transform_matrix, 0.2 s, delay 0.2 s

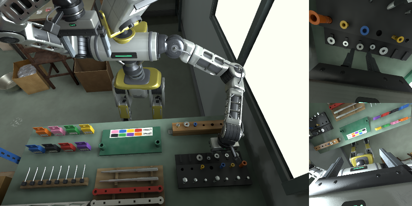R 275 -51 545, 0 0 -100, 0 -100 0, 110. L 401 441 58, -1 0 -100, 11 -99 0, 35. Base. Camera 715 207 881, -58 -9 -81, -7 100 -6
right matrix: 1.000 -0.001 0.000 0.275 -0.001 -1.000 0.001 -0.051 0.000 -0.001 -1.000 0.545; gripper: 0.110
left matrix: 0.994 0.108 -0.006 0.401 0.108 -0.994 -0.005 0.441 -0.006 0.004 -1.000 0.058; gripper: 0.035
base: 0.000 0.000 0.000

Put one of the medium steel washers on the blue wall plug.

right matrix: 1.000 -0.001 -0.001 0.275 -0.001 -1.000 0.000 -0.051 -0.001 0.000 -1.000 0.544
left matrix: 0.994 0.108 -0.001 0.406 0.108 -0.994 0.000 0.441 -0.001 0.000 -1.000 0.039
